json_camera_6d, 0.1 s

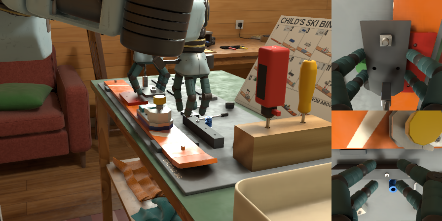R 60 -7 850, 0 95 30, -34 -28 90, 29, tips 18 -22 131, 19 22 131, -19 22 131, -19 -22 131. L -52 -66 1090, 0 95 30, -94 10 -32, 54, tips 19 34 130, 19 -36 131, -19 -35 131, -19 34 131. Base. Camera 1140, 0 -95 -30
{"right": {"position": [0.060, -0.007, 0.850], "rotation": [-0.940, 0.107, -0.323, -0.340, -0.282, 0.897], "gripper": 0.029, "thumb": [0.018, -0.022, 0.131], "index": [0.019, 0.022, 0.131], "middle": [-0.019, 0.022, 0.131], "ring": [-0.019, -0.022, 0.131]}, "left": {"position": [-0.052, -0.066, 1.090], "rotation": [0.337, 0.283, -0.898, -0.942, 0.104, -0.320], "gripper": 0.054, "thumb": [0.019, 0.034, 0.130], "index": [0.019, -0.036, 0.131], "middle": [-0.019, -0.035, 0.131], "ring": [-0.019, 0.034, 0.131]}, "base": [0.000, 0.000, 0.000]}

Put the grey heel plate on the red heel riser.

{"right": {"position": [0.059, -0.007, 0.850], "rotation": [-0.940, 0.107, -0.323, -0.340, -0.282, 0.897], "gripper": 0.029, "thumb": [0.018, -0.022, 0.131], "index": [0.019, 0.023, 0.131], "middle": [-0.019, 0.022, 0.131], "ring": [-0.019, -0.022, 0.131]}, "left": {"position": [-0.065, -0.065, 1.089], "rotation": [0.337, 0.283, -0.898, -0.942, 0.104, -0.320], "gripper": 0.039, "thumb": [0.019, 0.015, 0.126], "index": [0.019, -0.003, 0.122], "middle": [-0.019, -0.003, 0.122], "ring": [-0.019, 0.003, 0.122]}, "base": [0.000, 0.000, 0.000]}
